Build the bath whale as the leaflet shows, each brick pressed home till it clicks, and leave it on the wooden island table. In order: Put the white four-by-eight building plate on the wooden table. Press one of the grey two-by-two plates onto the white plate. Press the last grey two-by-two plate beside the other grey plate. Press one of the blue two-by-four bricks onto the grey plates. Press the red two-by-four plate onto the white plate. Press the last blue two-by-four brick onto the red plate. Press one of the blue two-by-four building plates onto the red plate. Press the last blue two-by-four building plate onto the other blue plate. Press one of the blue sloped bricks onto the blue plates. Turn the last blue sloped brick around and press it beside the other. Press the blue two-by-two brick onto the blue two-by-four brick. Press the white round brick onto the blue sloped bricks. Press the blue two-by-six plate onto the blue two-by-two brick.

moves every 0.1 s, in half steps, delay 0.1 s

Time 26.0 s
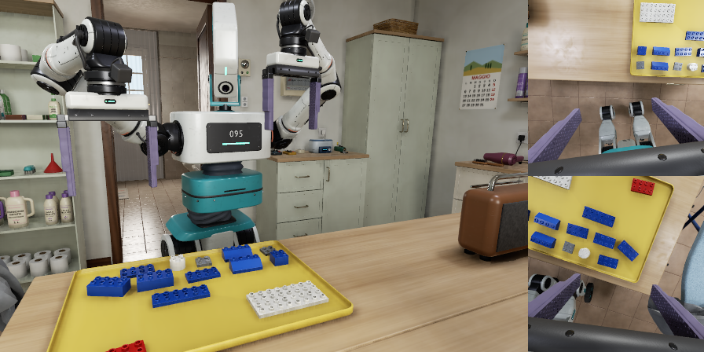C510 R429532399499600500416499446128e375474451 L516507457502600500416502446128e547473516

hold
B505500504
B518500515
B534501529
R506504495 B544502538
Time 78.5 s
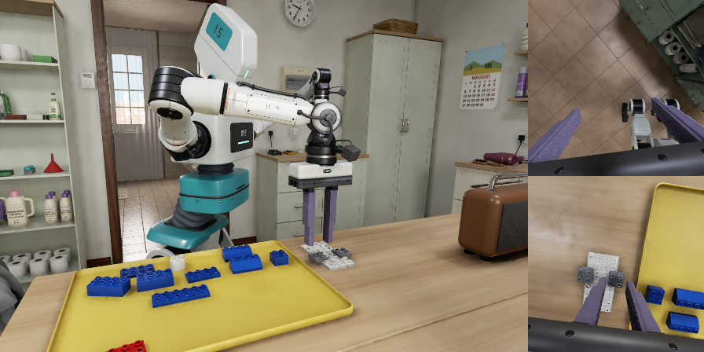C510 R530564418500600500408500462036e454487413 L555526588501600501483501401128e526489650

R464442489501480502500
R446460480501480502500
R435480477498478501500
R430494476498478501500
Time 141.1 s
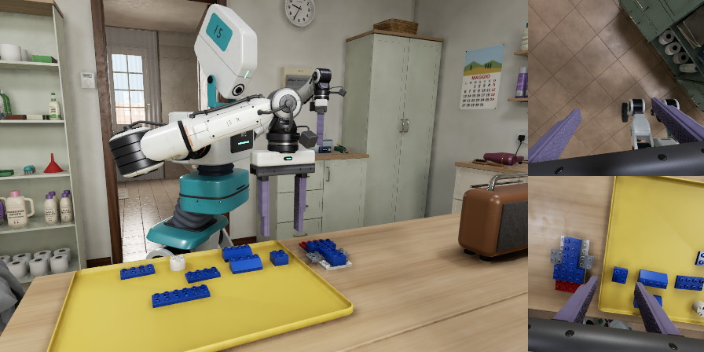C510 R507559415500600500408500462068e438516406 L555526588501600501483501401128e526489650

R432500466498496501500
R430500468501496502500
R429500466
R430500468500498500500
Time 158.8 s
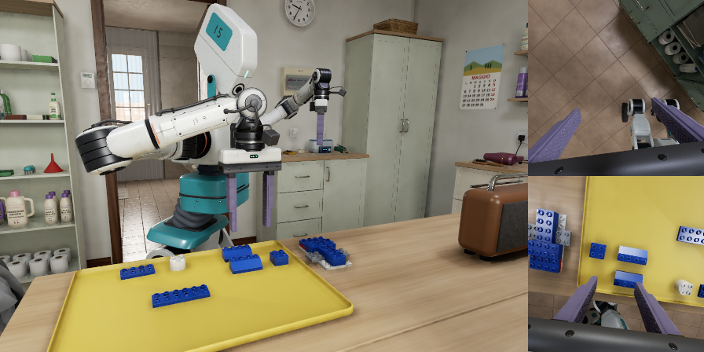C510 R490558421500600500408500461068e421515408 L555526588501600501483501401128e526489650

R428502475
R430500476500498503500e430502529
R430500476
R430500476500498500500
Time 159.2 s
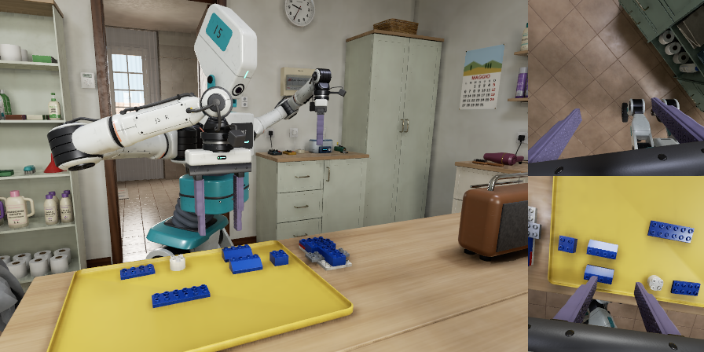C510 R474559415499600500408500460068e404514414 L555526588501600501483501401128e526489650

R428502475500498500500e428482548
R428502472e435468553
R428500472e440460556
R430498470498498501500
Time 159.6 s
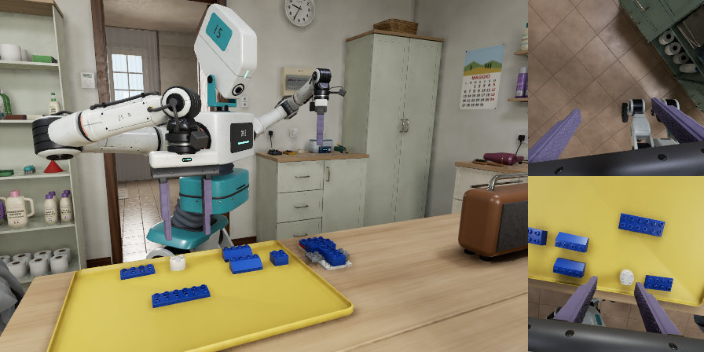C510 R460559410500600501409500459068e388510425 L555526588501600501483501401128e526489650

R431498472
R433500474500498500500
R434506475
R442514479
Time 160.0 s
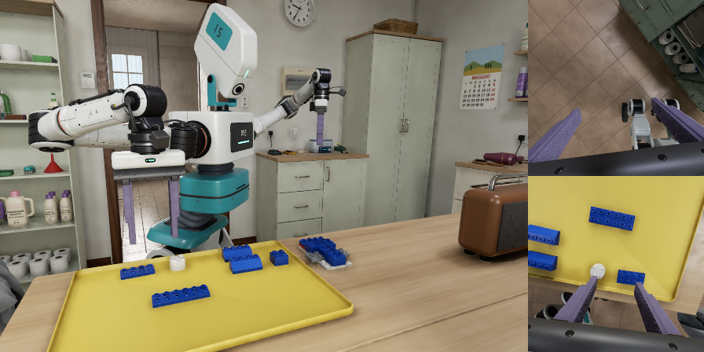C510 R443559403500600500410500457068e377507436 L555526588501600501483501401128e526489650

R466526487
R488536495
R497532497
R500522500
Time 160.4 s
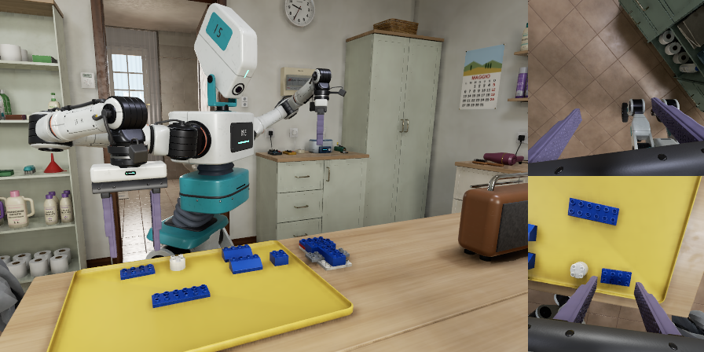C510 R436565401500600500410500457068e373508442 L555526588501600501483501401128e526489650

R500512500
hold
hold
R500500500500498500500
hold
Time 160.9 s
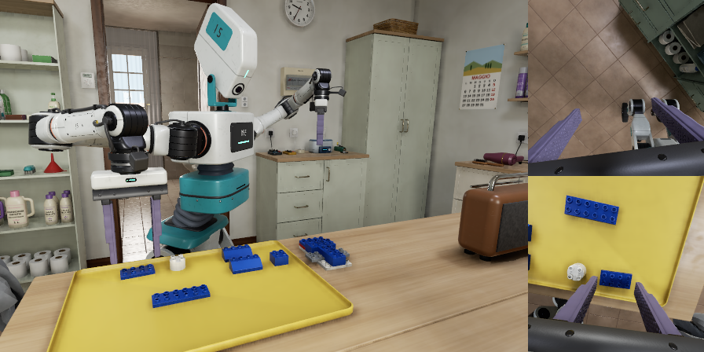C510 R436567401500600500409500458068e373508442 L555526588501600501483501401128e526489650

hold
hold
R502504499
R502508499
R502510499
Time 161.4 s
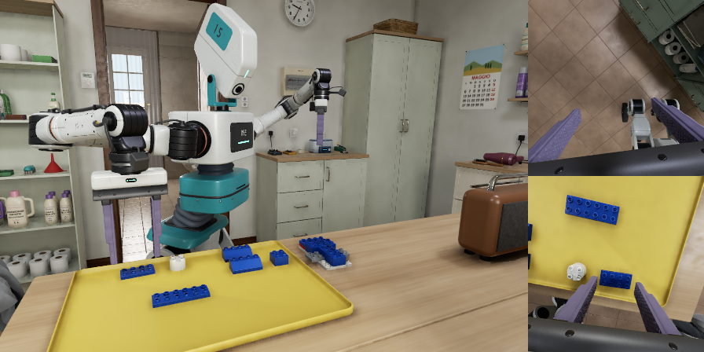C510 R436568401500600500410500457068e373508442 L555526588501600501483501401128e526489650

R501510502
R501512502
R502512499
R502510499
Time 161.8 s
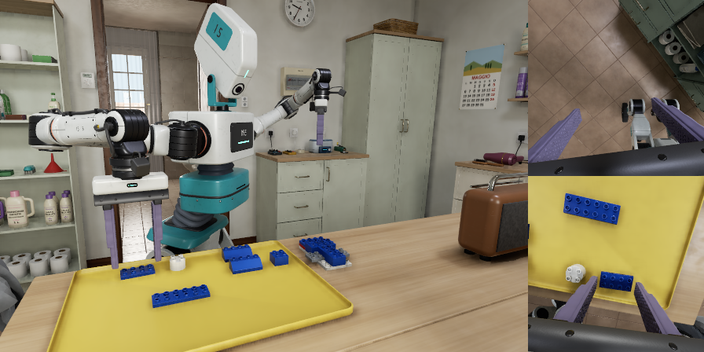C510 R437570401500600500410500457068e373508442 L555526588501600501483501401128e526489650

R500510500
R500510500
R500510500
R500508500
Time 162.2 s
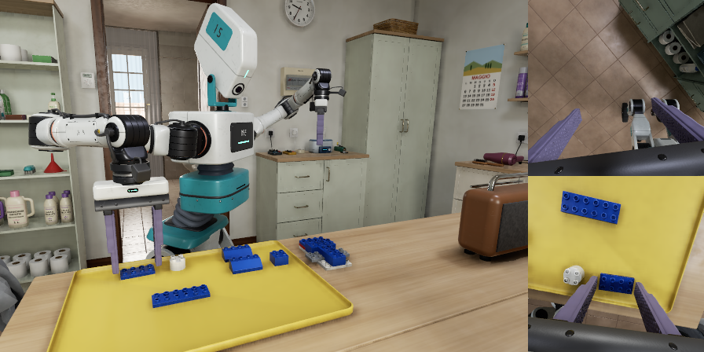C510 R437572401499600500410500457068e373508442 L555526588501600501483501401128e526489650

hold
R500502500
hold
hold
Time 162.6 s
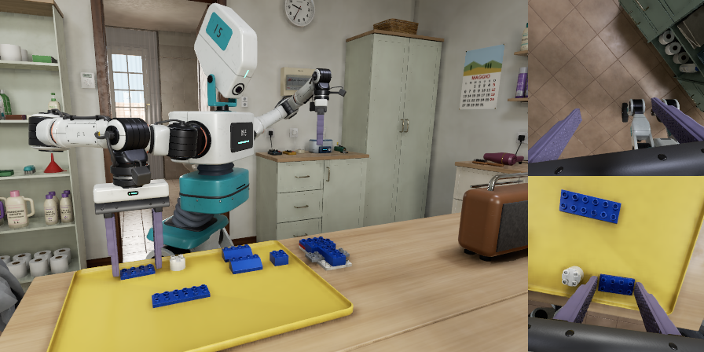C510 R437574401499600500410500457068e373508442 L555526588501600501483501401128e526489650

hold
hold
R500498500
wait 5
R500500500500502500460
R500500500500502500460
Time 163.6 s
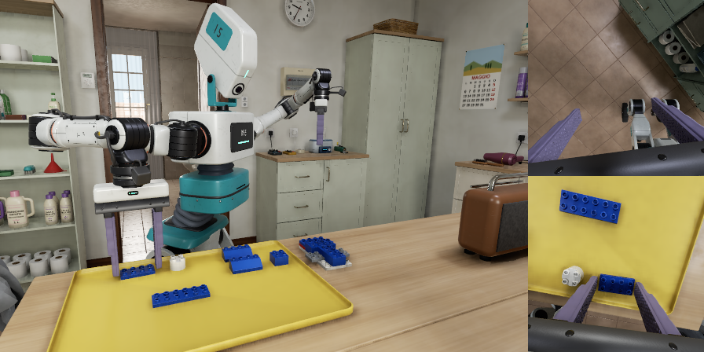C510 R437573401500600500410500457068e373508442 L555526588501600501483501401128e526489650

R500500500500500500460
R500500500500500500460
R500500500500500500490
R500500500500500500490
R500500500500500500490
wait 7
R500486500
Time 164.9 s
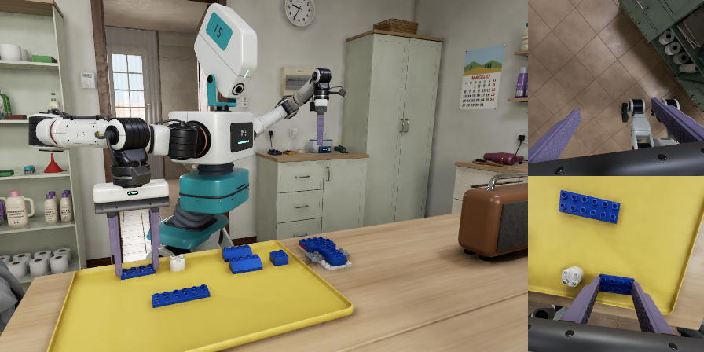C510 R437573401499600500410500457057e373508442 L555526588501600501483501401128e526489650

R500472500
R498456501e505500496
R503446503
R523448509
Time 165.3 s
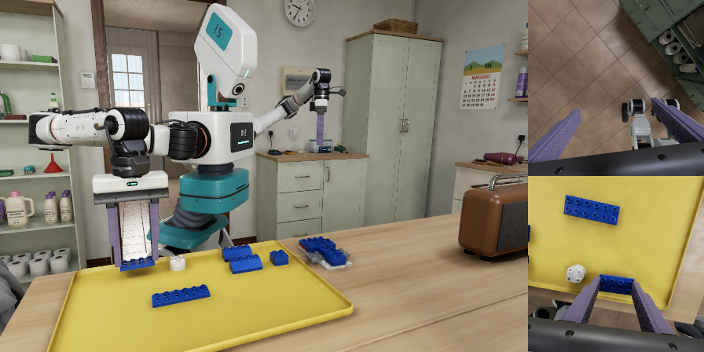C510 R437569401500600500410500457057e373508442 L555526588501600501483501401128e526489650

R544458518501502502500e525478468
R559480523e531470466
R566496525
R570502527500502500500
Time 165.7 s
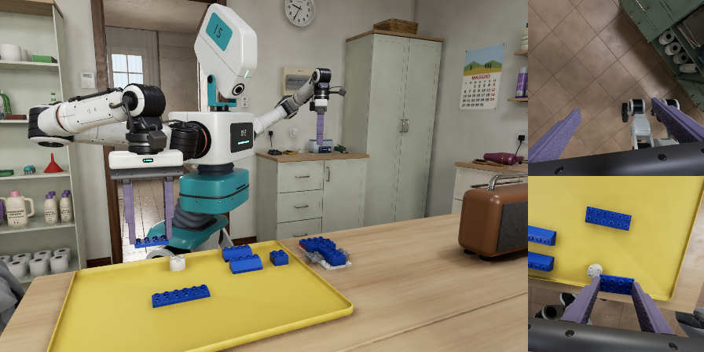C510 R443559403499600500409499458057e378504436 L555526588501600501483501401128e526489650

R572502525
R572500528500502497500
R572500528
R570500527502502499500
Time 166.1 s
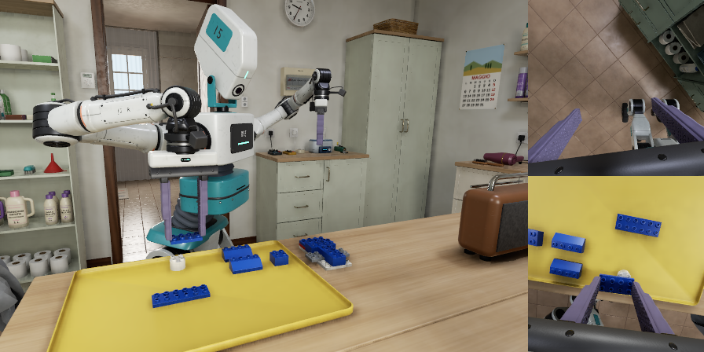C510 R461559410499600500409499460057e388504425 L555526588501600501483501401128e526489650

R570500527
R569500528500502500500
R569500528
R570500530499502498500
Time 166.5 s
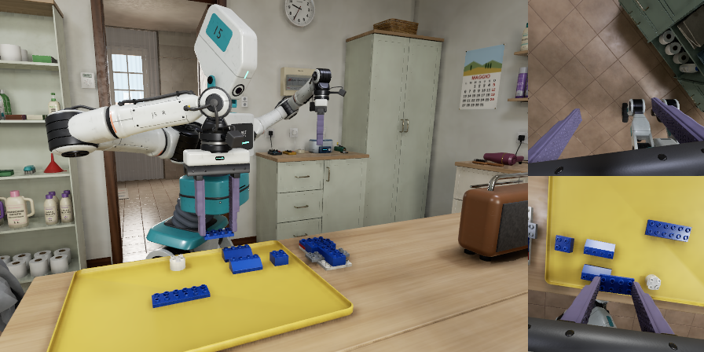C510 R475559415499600501408499461057e403508415 L555526588501600501483501401128e526489650

R572500528
R573502527502502499500e590534476
R573502527
R570500527500502500500e587524488
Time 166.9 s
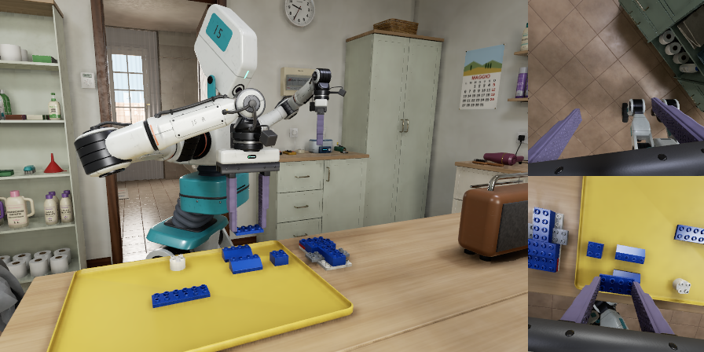C510 R491559422499600500407499462057e423517407 L555526588501600501483501401128e526489650

R569498525499502498500
R570498527499502498500e579508500
R570500530e574496503
R573500527499502498500e569486507
